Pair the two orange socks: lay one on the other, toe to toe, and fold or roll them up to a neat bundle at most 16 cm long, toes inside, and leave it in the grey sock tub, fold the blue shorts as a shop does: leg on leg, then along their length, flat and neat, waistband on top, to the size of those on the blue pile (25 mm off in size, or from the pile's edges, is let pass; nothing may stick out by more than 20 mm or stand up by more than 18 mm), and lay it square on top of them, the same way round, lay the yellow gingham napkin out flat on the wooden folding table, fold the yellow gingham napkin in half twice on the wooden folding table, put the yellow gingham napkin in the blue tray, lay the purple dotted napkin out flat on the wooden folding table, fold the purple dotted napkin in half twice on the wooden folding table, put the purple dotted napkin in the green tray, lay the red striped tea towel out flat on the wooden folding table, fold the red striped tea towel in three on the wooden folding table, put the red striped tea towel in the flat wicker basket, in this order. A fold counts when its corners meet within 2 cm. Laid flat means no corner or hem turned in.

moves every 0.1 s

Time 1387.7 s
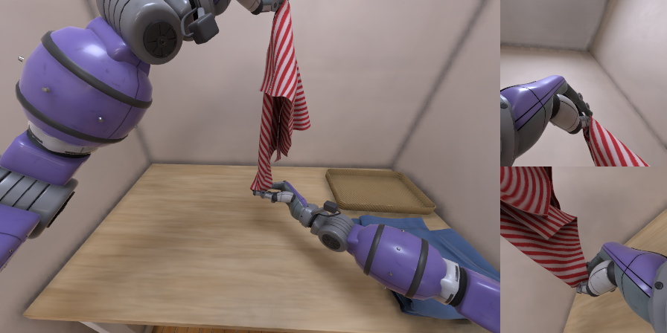C535 R506588344400496508508500600000t514539625i525547625m508549626r490543556e601577263 L512485349572531562477595480000t516459623i524449625m507448624r490457556e421544293 E500535

hold
hold
hold
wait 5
R506497501502500498500 L498501500
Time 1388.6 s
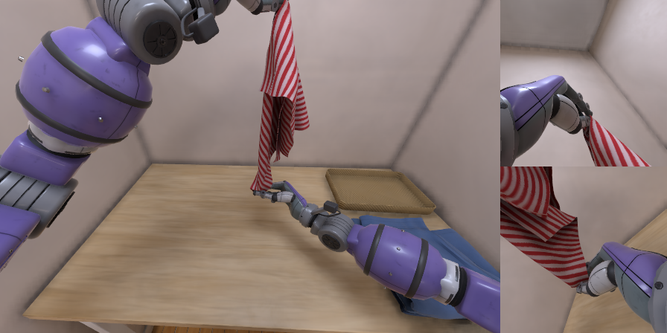C535 R506588344400497508508500600000t514539625i525547625m508549626r490543556e601577263 L512485349572531562477595480000t516459623i524449625m507448624r490457556e421544293 E500535

R512495502505501495500 L495504500499499501500
R518492503508502491500 L491507499499498501500
R523490503510502489500 L489508499499497501500
R526488504512502489500 L488509500498497501500
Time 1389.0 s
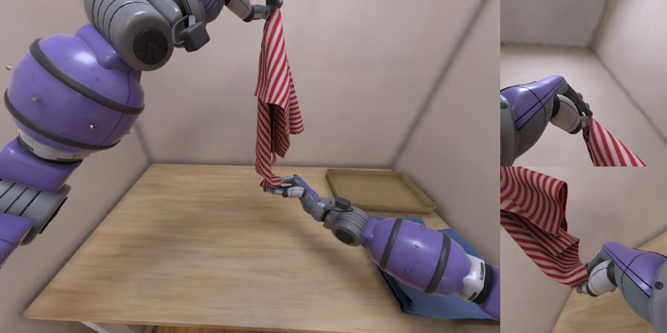C535 R515585346401509511510486599000t514539625i525547625m508549626r490543556e605572261 L508488349570532564476595478000t516459623i524449625m507448624r490457556e419546291 E500535

R525489504511503489500 L490509500498497502500
R524489503511503489500 L489509500498497502500
R524488503511502489500 L488509499498497501500
R525488503511502489500 L488510500498497501500
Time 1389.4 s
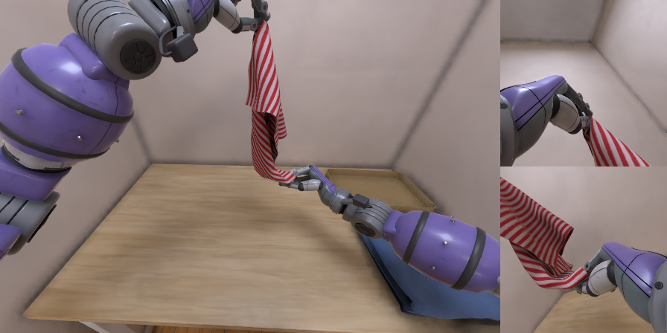C535 R526581347404523517510468594000t513539625i525547625m508549626r490543556e611566258 L503492349566536566476593474000t516459623i524449625m507448624r490457556e415548289 E500535

R525488503511503488500 L488510500499497501500
R524485503512503488500 L489512500499497502500
R522482503512502488500 L488513500498497502500
R520479502511502489500 L487515500498498501500
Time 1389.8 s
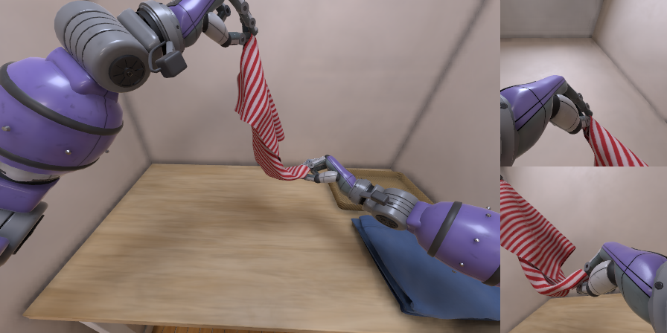C535 R536574349410536526506451587000t513539625i525547625m508549626r490543556e616559255 L498498349563539568475592471000t516459623i524449625m507448624r490457556e411550286 E500535

R518476501511502489500 L486518500498497501500
R517476501511503489500 L487518499498497501500
R518476502511503489500 L487518500498497501500
R518475502511502489500 L487519500499497502500
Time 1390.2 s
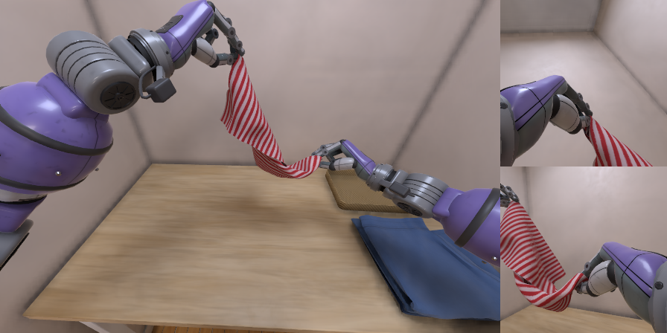C535 R544564350418545536500437577000t513539625i525547625m508549626r490543556e620552251 L492506349559541569475591467000t516459623i524449625m507448624r490457556e406555281 E500535

R518474502511502488500 L486519500499497502500
R517475501511503488500 L487518499498497501500
R515475500511503489500 L487519499498497501500
R512473500512502489500 L489521499498497502500
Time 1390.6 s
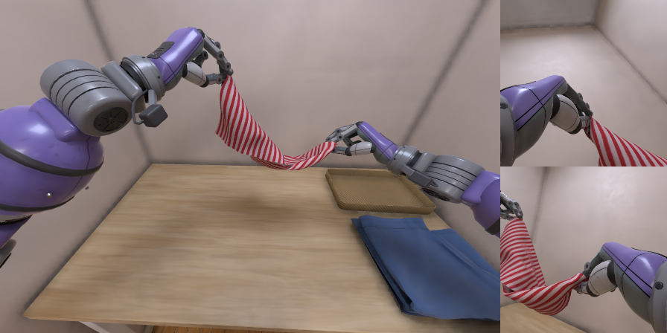C535 R551553351428551547491425566000t513539625i525546624m508549626r490543556e622545248 L486514349555544571474590464000t516459623i524449625m507448624r490457556e402559276 E500535

R508471501511502488500 L491523500498497502500
R504470501511503488500 L493524500498497501500e494511487
R501468500511503489500 L494526499498497501500e495512487
R499468500511502489500 L494526498498497502500
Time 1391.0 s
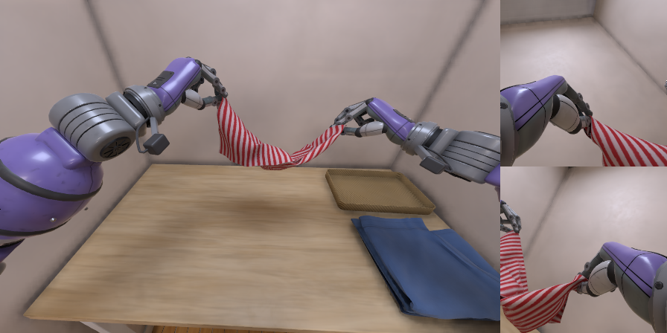C535 R553541352439554559479418553000t513539625i525546624m508549626r490543556e624539247 L483525348551547572474588460000t516459623i524449625m507448624r490457556e400564270 E500535

R499468500511502489500 L495527499498497502500
R498468499511502489500 L495526499498496501500
R498469499511503489500 L496526499498496501500
R496469500511503489500 L498526499498497501500
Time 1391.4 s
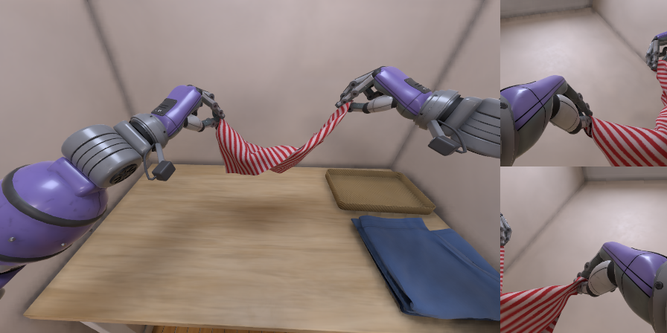C535 R553527352451552570467415540000t513539625i525546624m508549626r490543556e624532247 L481536348546550573475586456000t516459623i524449625m507448624r490457556e399571265 E500535

R492470500510502489500 L500526498498497502500
R489471499510502489500 L502527498
R487471499510502490500 L504527498499498501500
R485472499510502490500 L506528498499497501500
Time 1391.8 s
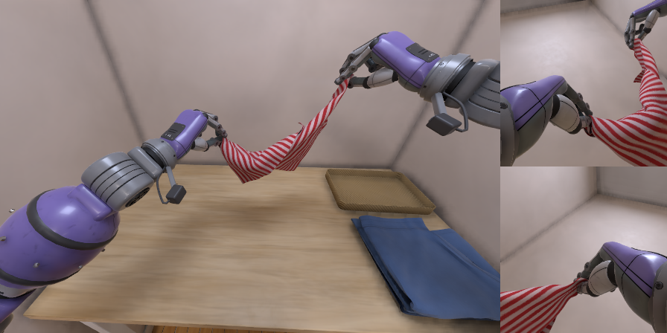C535 R548514352461548579455415529000t513539625i525546624m508549626r490543556e623524248 L482548347542552574475585454000t516459623i524449625m507448624r490457556e402578261 E500535

R484473499509502490500 L506528498498497501500
R483473499509502491500 L507528499498498501500
R483473499510502491500 L508527499499498501500
R482475499509503491500 L511526499499498501500
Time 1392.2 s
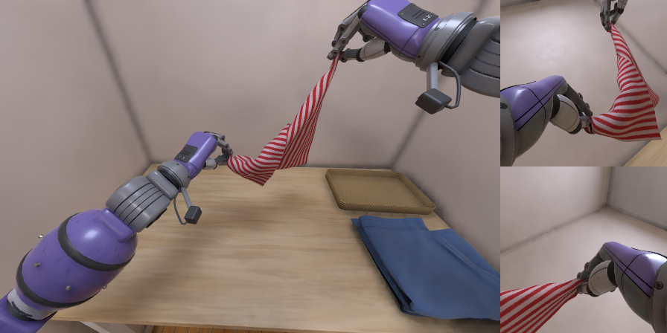C535 R541503352470541586444419518000t513539625i525546624m508549626r490543556e620515251 L485560347539554574476584451000t516459623i524449625m507448624r490457556e407586257 E500535

R480476499509503491500 L514525499499498501500e516517494
R479480499509502491500 L517523500499498501500e519516497
R477481500509501491500 L521524500499498501500e524518497
R477483500509502491500e489488513 L523522500499498501500
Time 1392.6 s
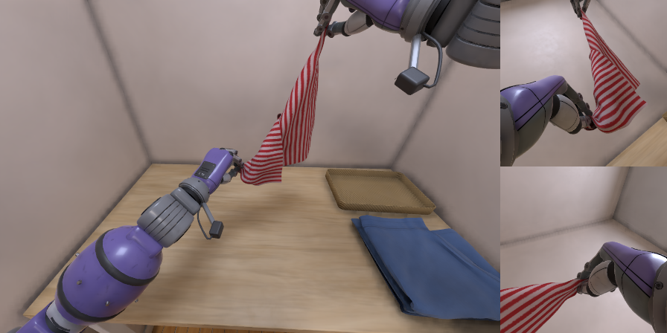C535 R532493352477533592434426510000t513539625i525546624m508549626r490543556e615507255 L493570346536556574476583449000t516459623i524449625m507448624r490457556e416594255 E500535

R478484499509502491500e489492514 L522521500499498501500
R482487499507501493500e491495511 L518517500499498501500
R487490500505501495500e493497509 L513514500
Re497499505 L507507500
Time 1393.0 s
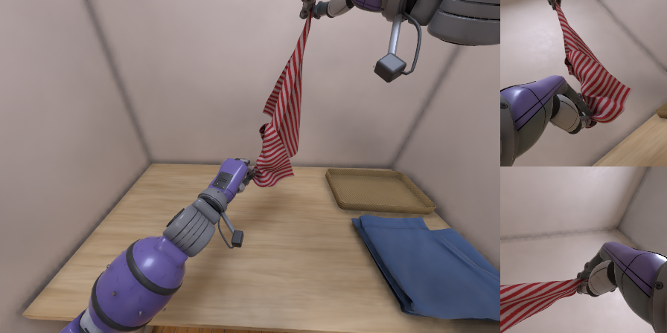C535 R525488352482526595427432505000t513539625i525546624m508548626r490543556e611504260 L500577347534557575476582448000t516459623i524449625m507448624r490457556e425600253 E500535

R498498500
hold
hold
hold
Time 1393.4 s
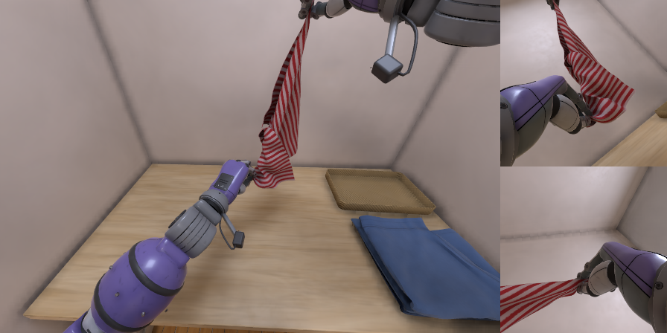C535 R525488352482526595427432505000t513539625i525546624m508548626r490543556e611504261 L500578347534557575476582448000t516459623i524449625m507448624r490457556e426600253 E500535

hold
hold
hold
hold
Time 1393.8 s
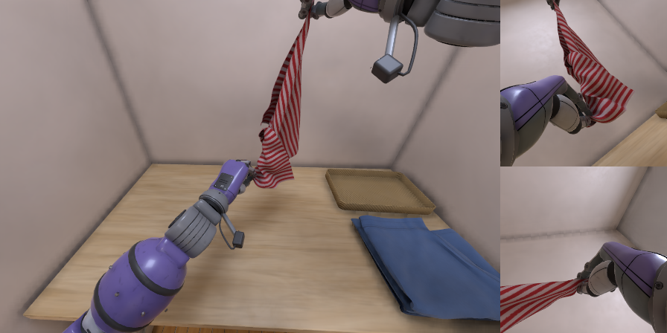C535 R525488352482526595427432505000t513539625i525546624m508548626r490543556e611504261 L500577347534557575476582448000t516459623i524449625m507448624r490457556e425600253 E500535

hold
hold
hold
hold
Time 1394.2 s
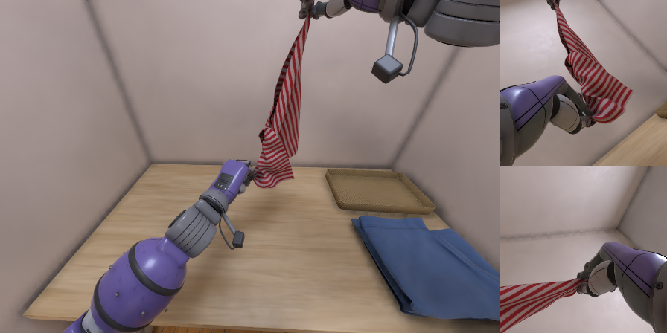C535 R525488352482526595427432505000t513539625i525546624m508548626r490543556e611504261 L500577347534557575476582448000t516459623i524449625m507448624r490457556e425600253 E500535

hold
hold
hold
hold
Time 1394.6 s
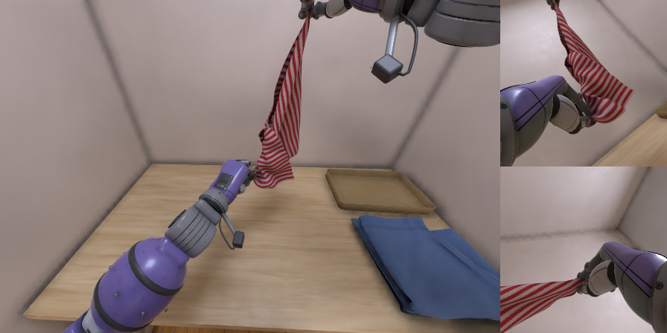C535 R525488352482526595427432505000t513539625i525546624m508548626r490543556e611504261 L500577347534557575476582448000t516459623i524449625m507448624r490457556e425600253 E500535

hold
hold
hold
hold
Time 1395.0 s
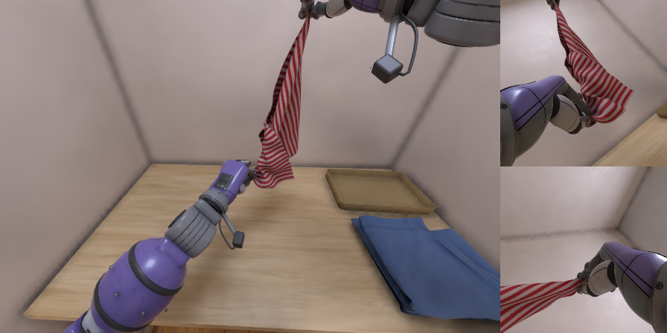C535 R525488352482526595427432505000t513539625i525546624m508548626r490543556e611504261 L500577347534557575476582448000t516459623i524449625m507448624r490457556e425600253 E500535

hold
hold
hold
hold
L499500499t502484493i497509496m499506496r500500501
